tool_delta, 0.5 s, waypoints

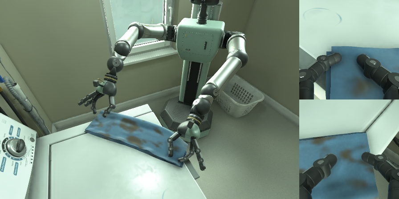R -241 555 531, -30 65 -70, -91 1 40, 36, tips 0 -28 145, 23 103 129, 0 26 146, -23 102 129. L 88 602 336, -52 37 -77, -83 -3 55, 22, tips 0 21 145, 23 -103 129, 0 -19 146, -23 -102 129. Camera 1537, -2 67 74, 100 3 0

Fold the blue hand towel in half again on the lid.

R500500499500500500499t500500500i500499500m500500500r500501500 L499500500500500500478t500473490i500499499m500524490r500500499
